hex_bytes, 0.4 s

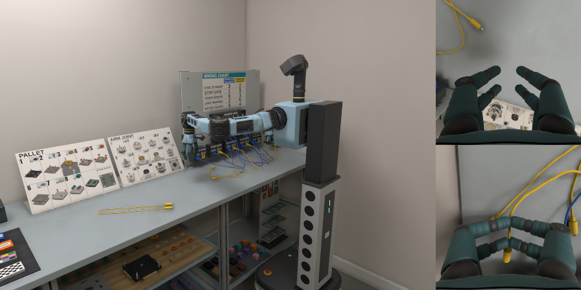R 411 586 2206, 16 98 -15, -65 -1 -76, 0, tips 19 -3 110, 19 8 111, -19 6 109, -19 -6 109. L -162 465 1541, -1 100 0, -39 0 -92, 24, tips 18 20 131, 19 -20 131, -19 -20 131, -19 20 131. Base. Camera 626, -1 25 97, 100 2 0

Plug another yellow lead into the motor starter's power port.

8CF96D7187DD5EF93CFFF800800800800800800800800800800800800801806800800800800C75800800800800800800800800800800800800800800800
